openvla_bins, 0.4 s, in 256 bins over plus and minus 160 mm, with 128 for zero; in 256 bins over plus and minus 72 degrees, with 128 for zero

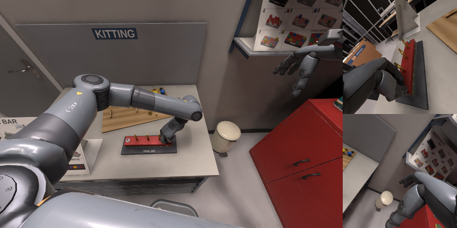R 372 -106 395, 0 64 77, 18 -75 63, 96, tips 17 -13 122, 29 106 123, 6 107 125, -18 107 121. L -15 122 646, 0 65 76, 81 -44 38, 14, tips 21 -31 123, 25 -59 123, 6 -64 124, -14 -43 56. Base. Head 10 50. Camera 1500, 0 -64 -77

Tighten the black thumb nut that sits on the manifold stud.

128 128 128 128 128 128 255 128 128 128 128 128 128 128 128 128 128 128 128 128 128 128 128 128 128 42 134 151 137 129 119 131 128 115 133 128 128 128 128 128 128 128 128
